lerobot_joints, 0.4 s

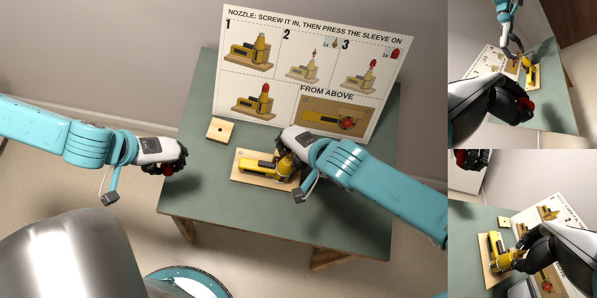R joints 126 47 -137 116 78 -25 30, 482 -173 159, -1 0 -100, 72 69 -1, 24, tips 15 27 124, 24 66 125, 6 66 126. L joints 90 46 -91 137 56 -63 48, 371 70 179, 0 0 -100, -64 77 0, 19, tips 15 -28 124, 23 -63 126, 7 -62 125. Torso joints 308. Base. Camera 157 -124 975, 34 11 -93, 31 -95 0
{"right_j1.pos": 125.6, "right_j2.pos": 46.8, "right_j3.pos": -137.1, "right_j4.pos": 115.6, "right_j5.pos": 77.6, "right_j6.pos": -25.2, "right_j7.pos": 30.4, "right_grip.pos": 25, "right_thumb_x.pos": 15.2, "right_thumb_y.pos": 27.3, "right_thumb_z.pos": 124.4, "right_index_x.pos": 23.7, "right_index_y.pos": 66.0, "right_index_z.pos": 125.3, "right_middle_x.pos": 5.9, "right_middle_y.pos": 66.1, "right_middle_z.pos": 125.5, "left_j1.pos": 90.5, "left_j2.pos": 46.1, "left_j3.pos": -90.8, "left_j4.pos": 137.2, "left_j5.pos": 56.3, "left_j6.pos": -62.7, "left_j7.pos": 47.7, "left_grip.pos": 20, "left_thumb_x.pos": 15.2, "left_thumb_y.pos": -28.4, "left_thumb_z.pos": 124.1, "left_index_x.pos": 23.4, "left_index_y.pos": -63.2, "left_index_z.pos": 125.6, "left_middle_x.pos": 6.8, "left_middle_y.pos": -62.5, "left_middle_z.pos": 125.3, "t1.pos": 308.5, "forward.pos": 0.0, "left.pos": 0.0, "turn_left.pos": 0.0}

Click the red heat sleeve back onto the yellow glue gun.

{"right_j1.pos": 111.2, "right_j2.pos": 50.4, "right_j3.pos": -119.2, "right_j4.pos": 103.2, "right_j5.pos": 115.9, "right_j6.pos": -37.6, "right_j7.pos": -34.3, "right_grip.pos": 25, "right_thumb_x.pos": 15.1, "right_thumb_y.pos": 26.9, "right_thumb_z.pos": 124.4, "right_index_x.pos": 23.6, "right_index_y.pos": 65.7, "right_index_z.pos": 125.3, "right_middle_x.pos": 5.9, "right_middle_y.pos": 66.7, "right_middle_z.pos": 125.5, "left_j1.pos": 90.3, "left_j2.pos": 46.1, "left_j3.pos": -91.0, "left_j4.pos": 137.1, "left_j5.pos": 56.1, "left_j6.pos": -62.5, "left_j7.pos": 47.6, "left_grip.pos": 5, "left_thumb_x.pos": 16.2, "left_thumb_y.pos": -47.4, "left_thumb_z.pos": 118.1, "left_index_x.pos": 21.7, "left_index_y.pos": -52.6, "left_index_z.pos": 122.3, "left_middle_x.pos": 6.1, "left_middle_y.pos": -53.7, "left_middle_z.pos": 121.7, "t1.pos": 309.9, "forward.pos": 0.0, "left.pos": 0.1, "turn_left.pos": 0.0}
